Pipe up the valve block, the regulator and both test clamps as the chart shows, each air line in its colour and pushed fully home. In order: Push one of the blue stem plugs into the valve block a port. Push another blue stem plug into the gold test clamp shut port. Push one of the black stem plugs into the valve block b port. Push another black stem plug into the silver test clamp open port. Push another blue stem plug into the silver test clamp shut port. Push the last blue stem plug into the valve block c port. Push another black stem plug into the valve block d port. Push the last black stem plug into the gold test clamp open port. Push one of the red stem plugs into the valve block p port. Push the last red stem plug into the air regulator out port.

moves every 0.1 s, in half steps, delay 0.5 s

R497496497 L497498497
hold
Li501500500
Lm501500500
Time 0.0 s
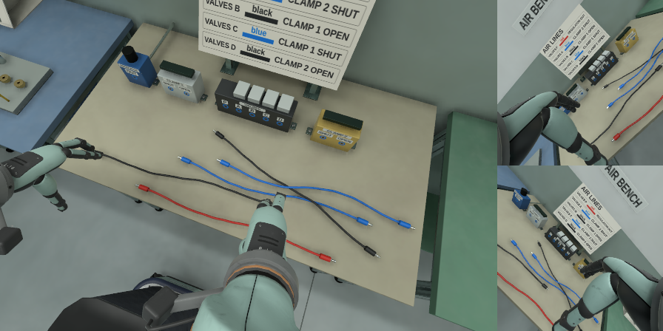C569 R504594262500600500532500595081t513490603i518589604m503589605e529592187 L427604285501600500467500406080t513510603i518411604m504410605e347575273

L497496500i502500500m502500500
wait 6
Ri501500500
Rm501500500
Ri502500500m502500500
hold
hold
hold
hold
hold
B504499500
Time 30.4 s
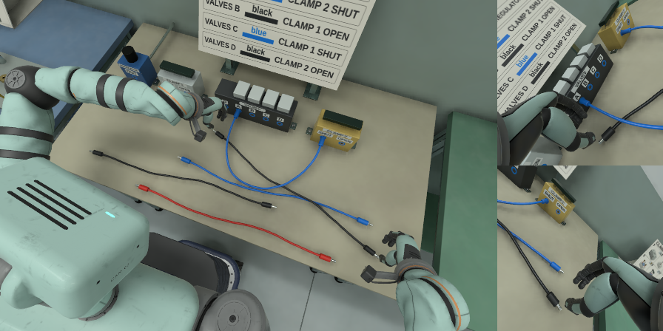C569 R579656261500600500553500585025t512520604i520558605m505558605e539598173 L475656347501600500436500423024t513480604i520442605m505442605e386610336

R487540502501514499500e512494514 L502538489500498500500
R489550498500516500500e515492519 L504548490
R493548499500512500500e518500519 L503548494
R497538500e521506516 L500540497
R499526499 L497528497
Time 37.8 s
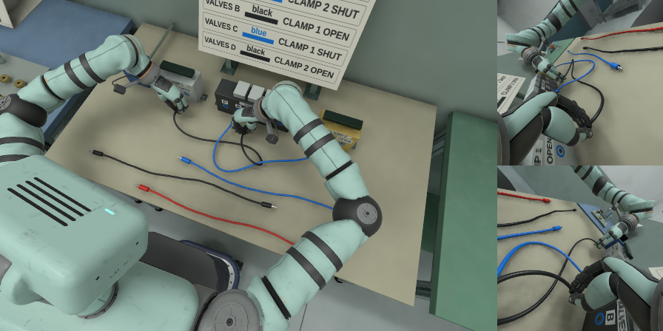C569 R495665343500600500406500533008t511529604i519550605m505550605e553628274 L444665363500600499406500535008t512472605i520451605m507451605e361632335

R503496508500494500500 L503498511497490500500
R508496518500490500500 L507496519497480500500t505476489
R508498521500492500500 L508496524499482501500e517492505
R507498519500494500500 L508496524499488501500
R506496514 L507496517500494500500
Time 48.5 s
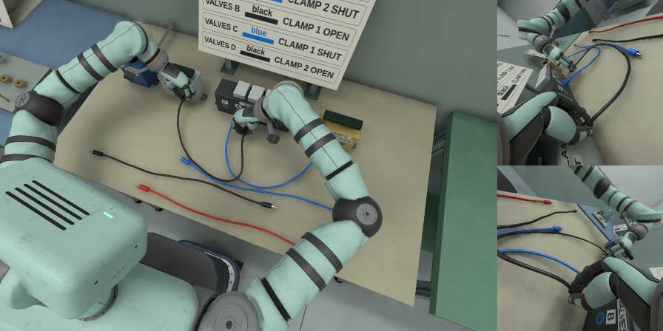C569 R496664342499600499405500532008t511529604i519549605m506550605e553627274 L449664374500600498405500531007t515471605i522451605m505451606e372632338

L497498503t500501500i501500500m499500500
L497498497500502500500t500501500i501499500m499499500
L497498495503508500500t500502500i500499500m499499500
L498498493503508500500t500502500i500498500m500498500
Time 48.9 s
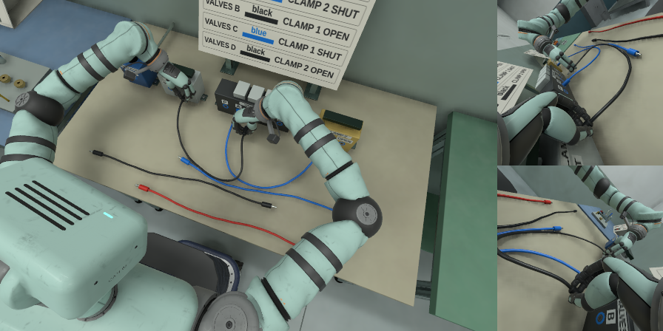C569 R496664342499600499405500532008t511529604i520550605m505550605e553627274 L449664374500600498405500531007t515471605i522451605m505451606e372632338

L498498493t500503500i500496500m500497500
Lt499507499i499492499m500493499
Lt498505499i498494499
Lt498503500i498497500m500497500
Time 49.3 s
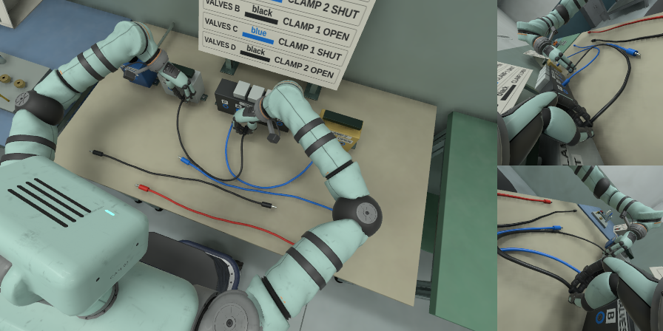C569 R496665343499600499405500532008t511529604i520550605m505550605e553627274 L448664374500600499406500534012t515473605i523449606m505448606e371632338

Lm500499500
hold
R497500492
R495506485
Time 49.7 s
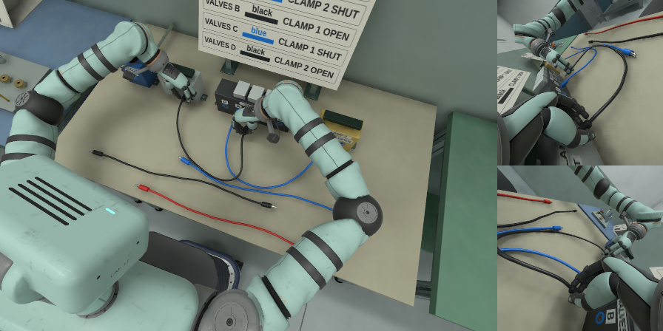C569 R496665343500600499405500532008t511529604i520550605m505550605e553627274 L448664373500600499406500535023t514479604i521443605m505443605e371632338

R493516483
R494524486
R497524492
R498520496
R500514497
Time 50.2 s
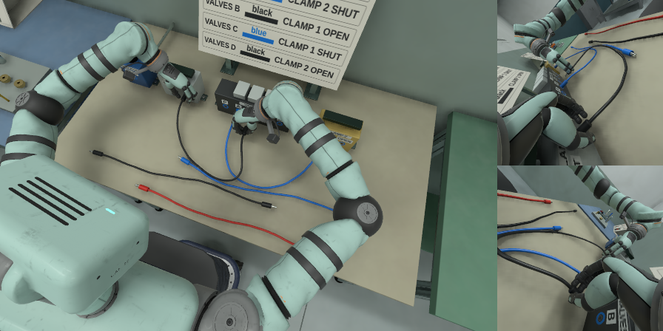C569 R495665342500600499405500532008t511529604i520550605m505550605e554627273 L448665373500600499406500535025t513479605i520442605m505442605e371632338

R500506497
Rt504524490i498489496m500488495
R500498497
hold
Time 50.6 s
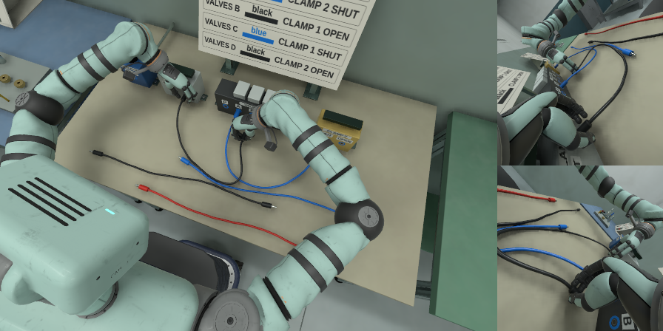C569 R494671340499600499405500532008t511529604i520550605m505550605e555630272 L448665373500600499406500535025t513479605i520442605m505442605e371632338

hold
hold
Rt503514495i499495498m499494497
Rt502500499i500504500m499503499
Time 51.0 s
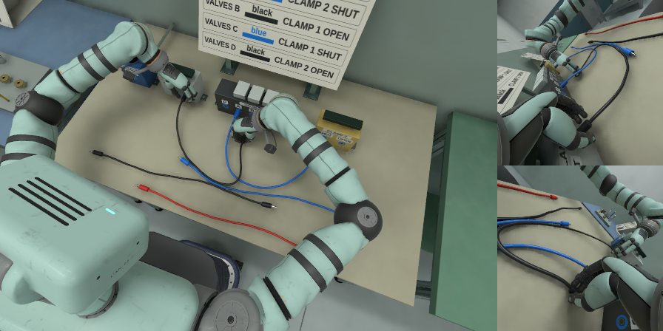C569 R494672340499600499405500532008t512529604i520549605m506550605e555631272 L448664373500600499406500535025t513479605i520442605m505442605e371632338

Rt501492500i500508500m500508500
Rt501491500i500508500m500508500
Rt500492500m500507500
Rt500497500i500502500m500502500
hold
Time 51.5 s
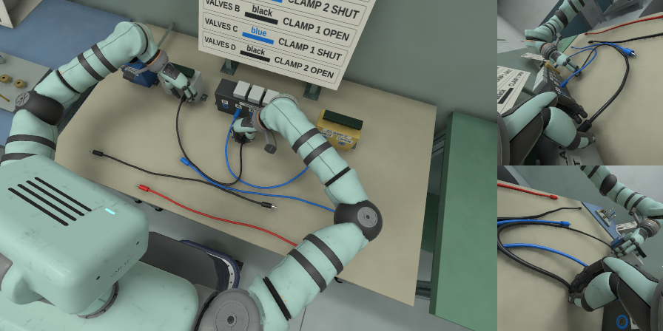C569 R495672340499600499405500532009t512529604i520550605m506550605e555631272 L448665373500600499406500535025t513479605i520442605m505442605e371632338

R499496499
R499494499
R499488499
R500472500
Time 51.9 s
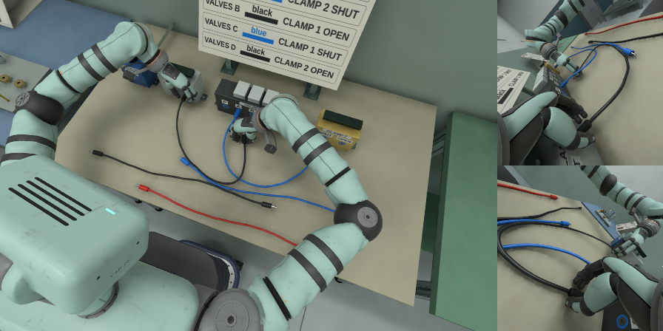C569 R495673340499600499405500532026t513520604i520558605m506559605e555631272 L448665373500600499406500535025t513479605i520442605m505442605e371632338

R500454503
R500440506
R500440506
R500452503
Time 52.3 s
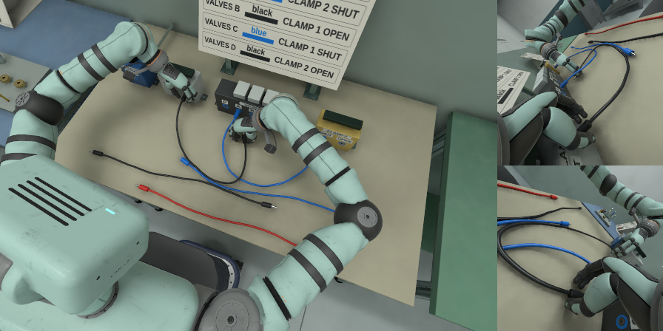C569 R494672340499600499405500532026t513520604i520558605m506558605e555631272 L448665373500600499406500535025t513479605i520442605m505442605e371632338

R500468500
R500482500
R500490500
hold
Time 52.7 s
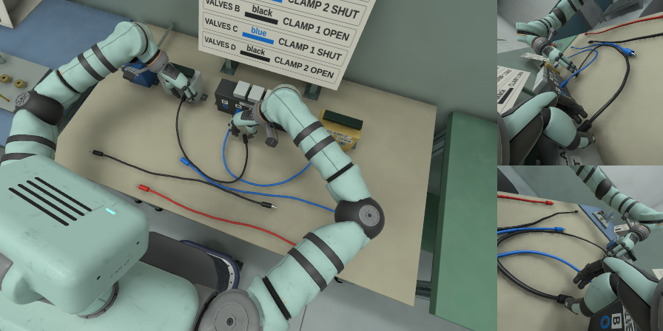C569 R495662341499600499405500532025t513520604i520558605m506558605e553625273 L448664373500600499406500535025t513479605i520442605m505442605e371632338

R500496497
hold
hold
R500498497
